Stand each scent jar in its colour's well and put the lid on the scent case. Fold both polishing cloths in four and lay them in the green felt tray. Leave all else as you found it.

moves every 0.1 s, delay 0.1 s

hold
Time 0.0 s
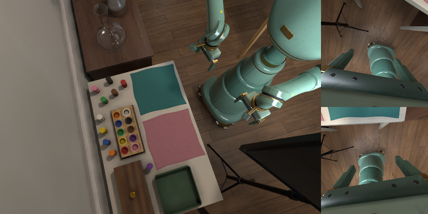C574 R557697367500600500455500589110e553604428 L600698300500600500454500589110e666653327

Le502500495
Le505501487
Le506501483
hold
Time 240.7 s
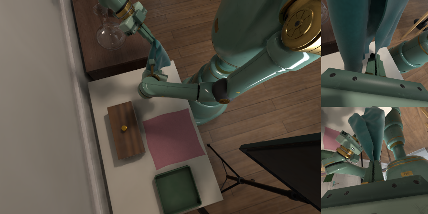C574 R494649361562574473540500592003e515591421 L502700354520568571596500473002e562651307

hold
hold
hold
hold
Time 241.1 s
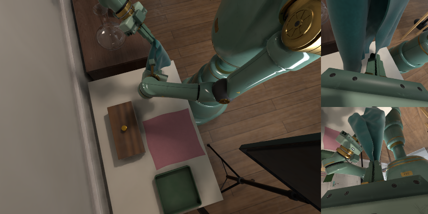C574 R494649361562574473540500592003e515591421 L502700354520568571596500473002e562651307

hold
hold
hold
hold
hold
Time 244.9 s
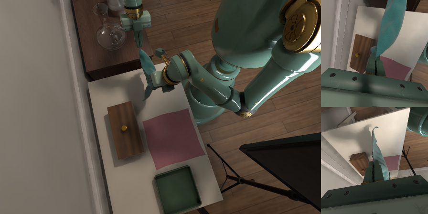C574 R479662364503592461597508525003e515594445 L495663316453588504584544532002e580652295

hold
hold
R500500500501500500500
hold
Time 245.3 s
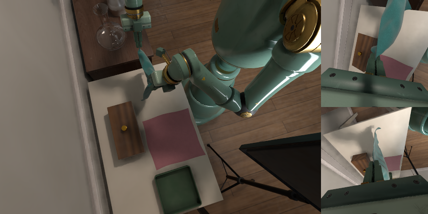C574 R479663364502592461597508524003e515594445 L495662315452588503584545532002e580652295

hold
hold
hold
hold
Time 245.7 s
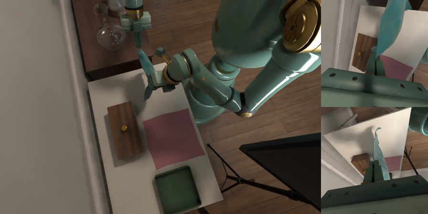C574 R479663364502592462597508524003e515594445 L495662315452588503584545532002e580652295

hold
hold
hold
hold
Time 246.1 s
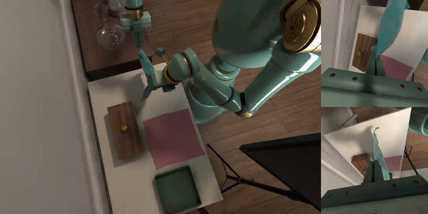C574 R479663364502592462597508524003e515594445 L495662315452588503584545532002e580652295

hold
hold
hold
hold
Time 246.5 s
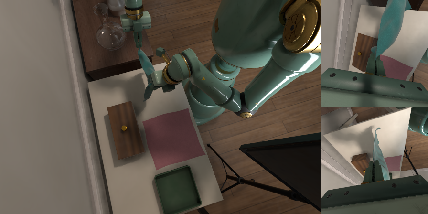C574 R479663364502592462597508524003e515594445 L495662315452588503584545532002e580652295

hold
hold
hold
hold
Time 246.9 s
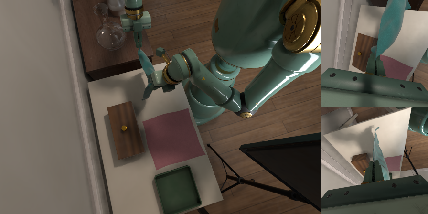C574 R479663364502592462597508524003e515594445 L495662315452588503584545532002e580652295

hold
hold
hold
R506502502 L505502501500500499500
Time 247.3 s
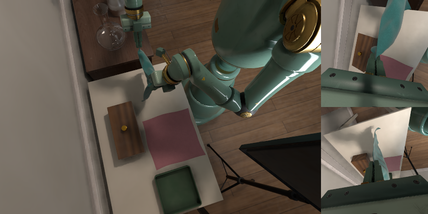C574 R479663364502592462597508524003e515594445 L495662315452588503584545532002e580652295

R511504504501500499500 L511503502500500498500e508502506
R516506506 L516505503499500497500
R519508507501499499500e501499509 L520506504498500497500
R521509507502499499500 L521507504499500496500
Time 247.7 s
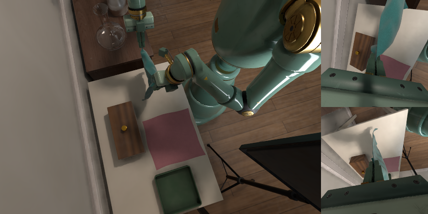C574 R484665366503593463597507524003e516594448 L500664316455589502585542531002e584653297

R521508507502499498500 L521507503499500496500
R520508507502499498500 L522507503499500496500
R520509507 L522507504499501496500
R521509507502500499500 L521507504499501496500
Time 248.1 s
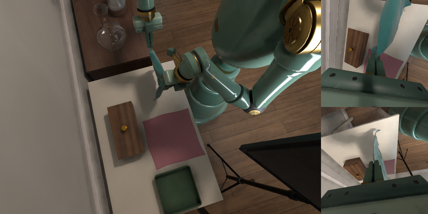C574 R493669369505594466597504526003e517595452 L509667318460592501587538530002e592653298

R521509507502499498500 L521507504499500496500
R521509507502499498500 L521507504499500496500
R521508506 L521507503499501496500
R519507506502499499500 L519506503499501496500
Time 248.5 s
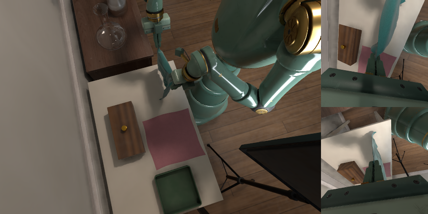C574 R502673372507594468596502526003e518597455 L518670320465594500590533529002e599652298

R516506506 L517505503499500497500
R512505504501500499500 L513504502499500497500
R509504503501500499500 L509503501
R505502502 L505502501
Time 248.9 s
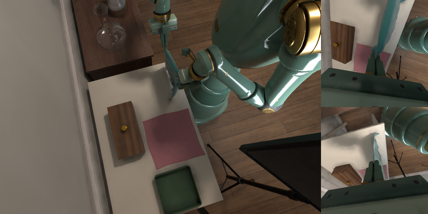C574 R508676374508595470596500527003e519597457 L525672321469595498591530528002e603651299

hold
hold
hold
hold
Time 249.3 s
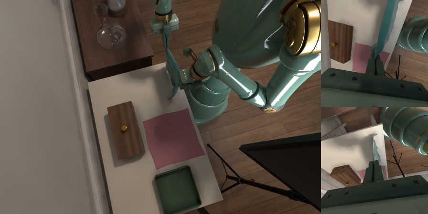C574 R509676375509595470596500527003e519597457 L526673321470595498591529528002e604651298

hold
hold
R500500500
hold
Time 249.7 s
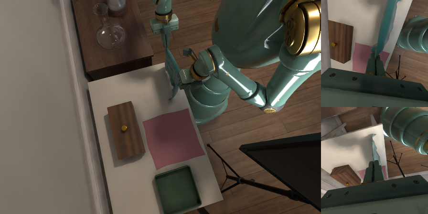C574 R509676374509595470596500527003e519597457 L526673321470595498591529528002e604651298

hold
hold
hold
hold
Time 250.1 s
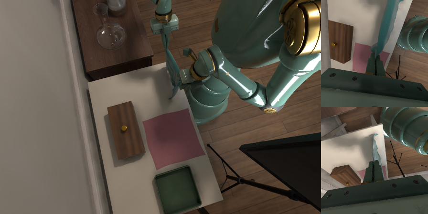C574 R509676374509595470596500527003e519598457 L526673321470595498591529528002e604651298

hold
hold
hold
hold
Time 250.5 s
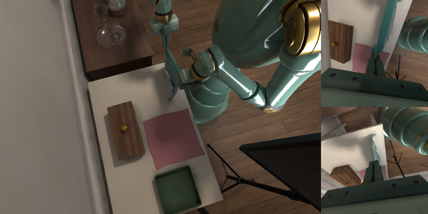C574 R509676374509595470596500527003e519598457 L526673321470595498591529528002e604651298

hold
hold
hold
hold
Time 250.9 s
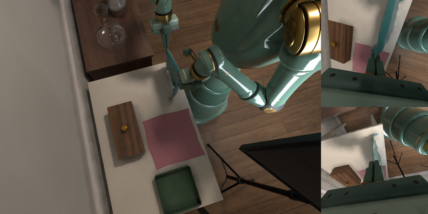C574 R509676374509595470596500527003e519598457 L526673321470595498591529528002e604651298

hold
hold
hold
hold
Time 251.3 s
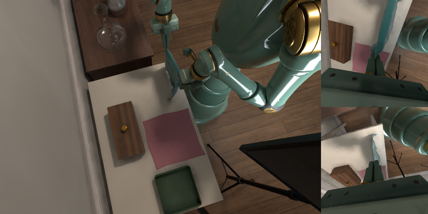C574 R509676374509595470596500527003e519598457 L526673321470595498591529528002e604651298

hold
hold
hold
hold
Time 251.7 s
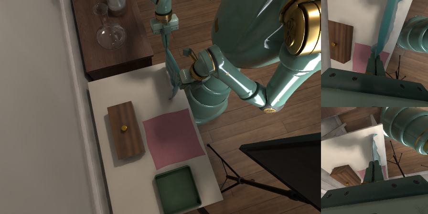C574 R509676374509595470596500527003e519598457 L526673321470595498591529528002e604651298

hold
hold
R498504499 L499505499500500499500
R495509499 L496509498
R489510497 L490510497501500498500
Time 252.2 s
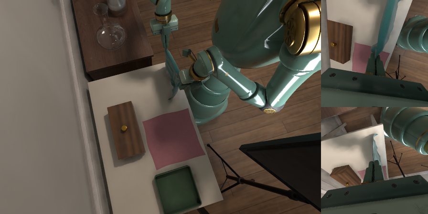C574 R508678374509595470596500527003e519599456 L525675320471596498592529528002e603651297

R483508495 L486509496502500496500
R479506494 L482507496502500495500
R478505495 L480504495501501496500
R478504494 L480503494501501496500
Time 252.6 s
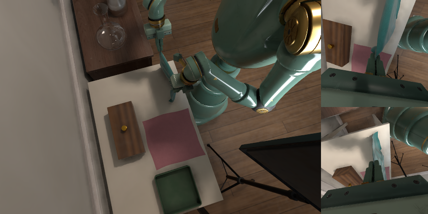C574 R499681372509595470596499528003e518601451 L517678319477597501593522528002e594653299

R478504494 L480503494501500495500
R479505494500501502500 L480504494501500496500
R479507495 L480505494501500496500
R480508495500501502500 L481505494501500496500
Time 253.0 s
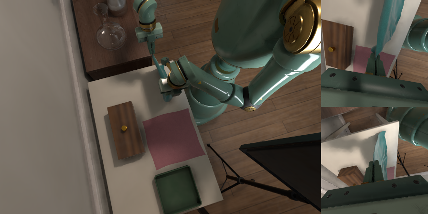C574 R490684369508595470596501527003e518603444 L508681316484599502595515528002e583653301

R481509494499501503500 L481506494501500497500
R483511495499501504500 L482509494501500498500
R485514497500501505500 L484511495501500498500
R487516497500501505500 L486514496
